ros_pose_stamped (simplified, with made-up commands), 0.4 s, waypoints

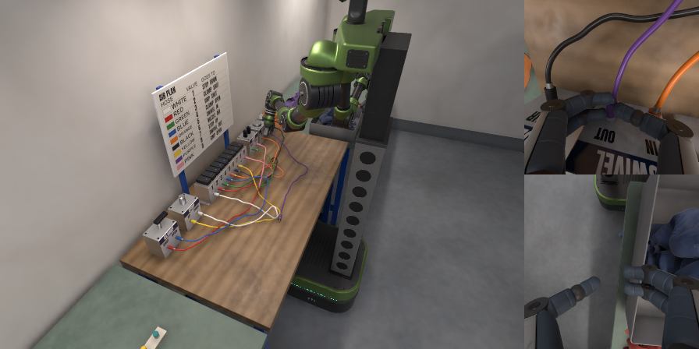R -46 -616 103, -3 16 -99, 98 18 0, 27, tips 0 -22 129, 12 21 131, -12 21 130. L 484 -245 41, 13 -17 -98, -3 98 -18, 3, tips 0 11 126, 12 -7 131, -12 -13 130. Base. Camera -153 1185 969, 34 -71 -62, -91 -42 -3
right_pose: {position: {x: -0.0457, y: -0.6160, z: 0.1031}, orientation: {x: -0.639, y: -0.765, z: -0.053, w: 0.066}}
right_gripper: {position: 0.0265}
right_thumb: {thumb_x: 0.0000, thumb_y: -0.0222, thumb_z: 0.1294}
right_index: {index_x: 0.0115, index_y: 0.0214, index_z: 0.1309}
right_middle: {middle_x: -0.0115, middle_y: 0.0213, middle_z: 0.1303}
left_pose: {position: {x: 0.4836, y: -0.2448, z: 0.0408}, orientation: {x: -0.020, y: 0.994, z: -0.089, w: 0.062}}
left_gripper: {position: 0.0032}
left_thumb: {thumb_x: 0.0000, thumb_y: 0.0106, thumb_z: 0.1262}
left_index: {index_x: 0.0115, index_y: -0.0069, index_z: 0.1313}
left_middle: {middle_x: -0.0115, middle_y: -0.0126, middle_z: 0.1300}
base: {forward: 0.0000, left: 0.0000, turn_left: 0.000}

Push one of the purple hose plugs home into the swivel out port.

right_pose: {position: {x: -0.0460, y: -0.6155, z: 0.1033}, orientation: {x: -0.639, y: -0.765, z: -0.053, w: 0.065}}
right_gripper: {position: 0.0273}
right_thumb: {thumb_x: 0.0000, thumb_y: -0.0224, thumb_z: 0.1291}
right_index: {index_x: 0.0115, index_y: 0.0213, index_z: 0.1310}
right_middle: {middle_x: -0.0115, middle_y: 0.0216, middle_z: 0.1304}
left_pose: {position: {x: 0.4834, y: -0.2449, z: 0.0406}, orientation: {x: -0.018, y: 0.994, z: -0.088, w: 0.060}}
left_gripper: {position: 0.0281}
left_thumb: {thumb_x: 0.0000, thumb_y: 0.0234, thumb_z: 0.1292}
left_index: {index_x: 0.0115, index_y: -0.0218, index_z: 0.1302}
left_middle: {middle_x: -0.0115, middle_y: -0.0215, middle_z: 0.1310}
base: {forward: -0.0003, left: 0.0002, turn_left: 0.000}
